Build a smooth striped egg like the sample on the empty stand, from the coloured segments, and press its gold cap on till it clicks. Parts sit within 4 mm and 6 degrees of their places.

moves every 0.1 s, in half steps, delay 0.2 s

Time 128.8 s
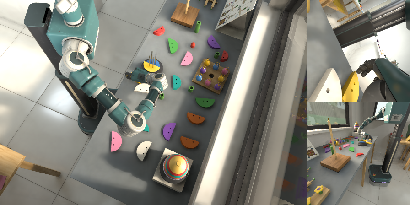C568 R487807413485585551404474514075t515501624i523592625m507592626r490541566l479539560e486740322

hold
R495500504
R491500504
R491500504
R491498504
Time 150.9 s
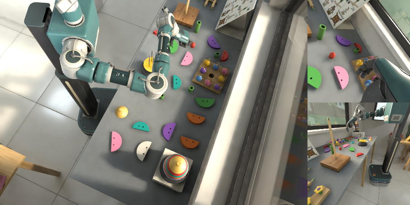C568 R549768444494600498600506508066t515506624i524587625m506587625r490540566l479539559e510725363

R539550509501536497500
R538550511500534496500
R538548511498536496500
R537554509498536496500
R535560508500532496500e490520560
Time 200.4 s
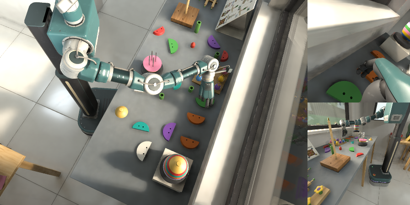C568 R588797376512599499493500400068t515505625i524589625m506588625r490540566l478539560e506740371

R496500502
hold
hold
hold
hold
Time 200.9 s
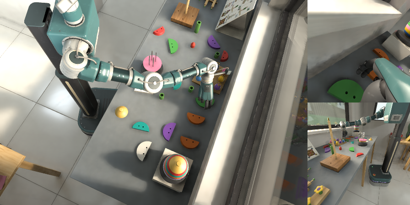C568 R588801375512599499493500400068t515505625i524589625m506588625r490540566l478539560e506741373

hold
R496496502
hold
R496498502
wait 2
R496502502
R495506502
R495508502
R496508502
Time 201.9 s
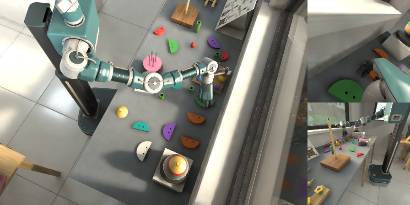C568 R588801375512599499493500400068t515505625i524589625m506588625r490540566l478539560e506741373

R496508502
R494508501
R496508500
R496508502
R497508503
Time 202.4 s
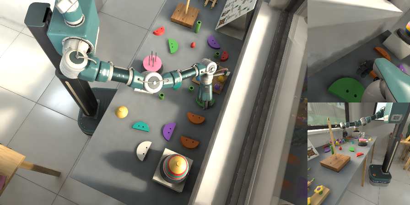C568 R587804376512599499493500400068t515505625i524589625m506588625r490540566l478539560e506742373

R496508502
R496508502
R496508502
R495510502
R495510502e505490511
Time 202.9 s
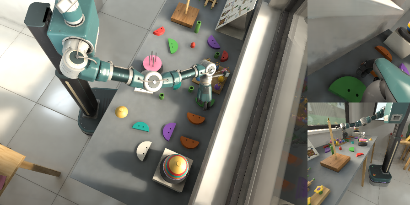C568 R588806376512599499493500400068t515505625i524589625m506588625r490540566l478539560e505742375

R496508502e505488511
R498502501e504492509
R496502500e503494507
R496500500e503494507
R496500502e503494507
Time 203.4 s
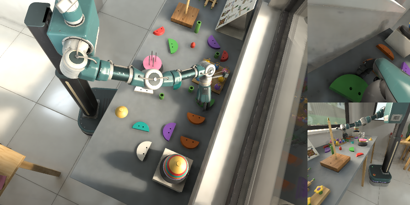C568 R587809376512599499493499400068t515505625i524589625m506588625r490540566l478539560e506741376

R496500502
hold
hold
hold
Rt500502500i500497500m500497500
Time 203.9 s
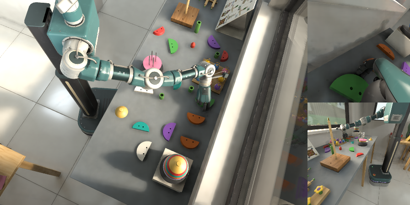C568 R587810376512599499493500400068t515505625i524589625m506588625r490540566l478539560e506740376

Rt500508500i500491500m500492500
Rt500511500i500488500m500488500
Rt500501500i500499500m500499500
Rt500506500i500497500m500497500r500500498l501500498
Rt500510499i499496500m500497499r500500497
Rt500512499i499494500m500494499r500500497l501500497
Rt501511498i499493499m500493498r500500497
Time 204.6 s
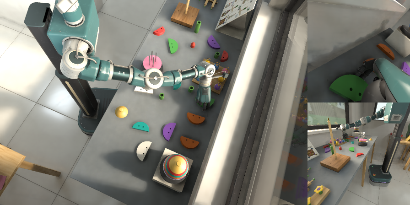C568 R587810376512599499493500400055t515512625i524581625m506581625r490540566l478539560e506740376

Rt501511499m500493499r500500497l501500498
Ri500493499r500500497l500500498
Rr500500497l500500498
Rl500500498
Rt501512498r500501497l500501498
hold
Rl500501498
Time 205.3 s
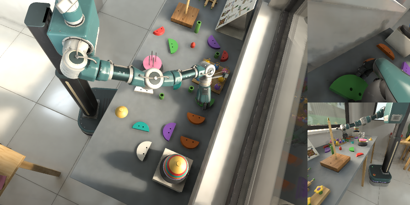C568 R587810376512599499493500400050t515514625i524579625m506579625r490540559l479540554e506740376

hold
Rr500501499l500501498
hold
hold
Rr499501499
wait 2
R496484500
R496470500
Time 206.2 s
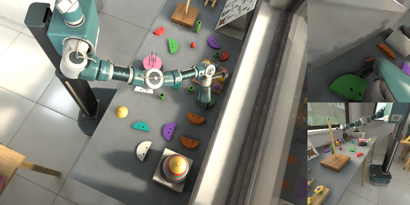C568 R587810376512599499493500400050t515514624i524579625m506579625r490542556l478542551e506740376

R492454502500498500500
R486442508500494500500
R473438519500484500500
R459442530500472500500e489498428
R450444534500466500500e488496431
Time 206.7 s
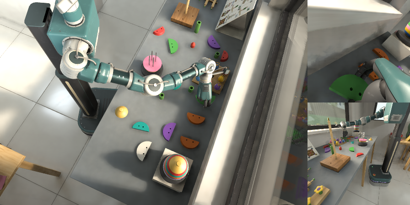C568 R586799377513599499496499400050t515514624i524579625m506579625r490542556l478542551e506740368

R449446537501464502500e489496441
R451452538499464503500e490496454
R455456536499464503500e491492462
R460460534501464502500e491490467
R466466531500464500500e491490471
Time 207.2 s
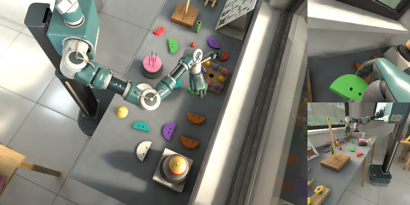C568 R573785386512599503528499404050t515514624i524579625m506579625r490542556l478542551e503739350

R469472529500464500500e493490475
R473478528500464500500e494490477
R478480528501466502500
R477480526501466502500
R477480526500464500500
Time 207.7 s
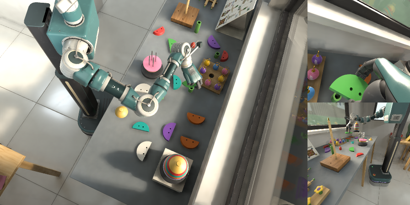C568 R564776394510599507561499421050t515514624i524579625m506579625r490542556l478542551e500736340

R477482526500464500500
R477482526500464500500
R479480525500464500500
R479480525500464500500e495484480
R479480525500466500500e495484480
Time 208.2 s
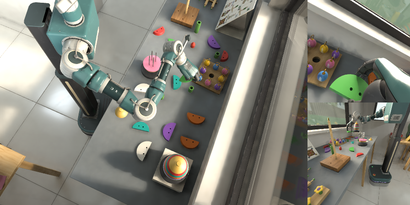C568 R559772400507599509582499443050t515514624i524579625m506579625r490542556l478542551e498735336

R477482526500466500500e494488483
R477480526500464500500
R477482526500464500500
R477482526500464500500
R477482526500464500500
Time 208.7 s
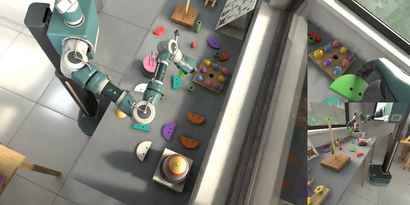C568 R553767407504599511597499474050t515514624i524579625m506579625r490542556l478542551e497731331

R477480526500466500500
R478480528500466500500
R478480528500464500500
R477480526500464500500e498484490
R475482527500464500500e498484490
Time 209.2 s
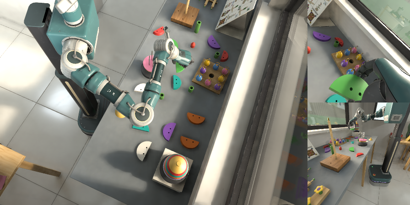C568 R547762414500599511600499507050t515514624i524579625m506579625r490542556l478542551e496729328

R472486526500464500500
R469488528500466500500
R465490529501466502500
R461492531501464502500
R457496531500464500500
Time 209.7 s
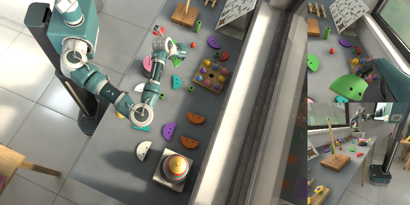C568 R540758420497599510592499540050t515514624i524579625m506579625r490542556l478542551e496726327

R454500530500464500500
R452500531500464500500
R453500532500464500500
R454500530500466500500
R454500530500466500500
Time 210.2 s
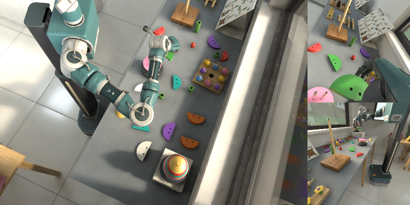C568 R528757428493599508573499569050t515514624i524579625m506579625r490542556l478542551e496726327

R452500531500464500500e509496509
R455502532500464500500
R463510526500472500500
R473524517501480502500
R484532509501490502500
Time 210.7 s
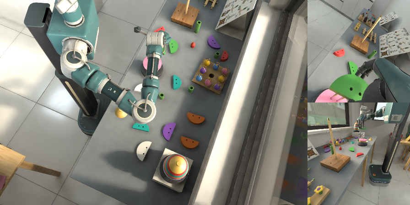C568 R516758436491599506547499589050t515514624i524579625m506579625r490542556l478542551e498726331

R495530504
R499518503
hold
hold
hold
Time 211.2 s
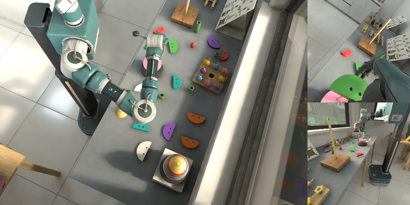C568 R514765437490599505541499591050t515514624i524579625m506579625r490542556l478542551e498730332

hold
hold
R499500503
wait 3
R498502501
R497504499499498498500
R497504499
R498504501
R498504501498500501500
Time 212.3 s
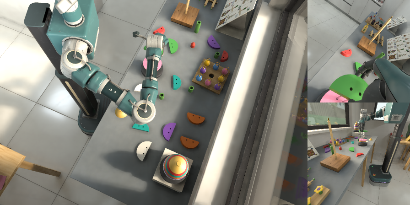C568 R514765437491599505540499592050t515514624i524579625m506579625r490542556l478542551e497730331

R498504501
hold
R499502503
R499504503
R497504503
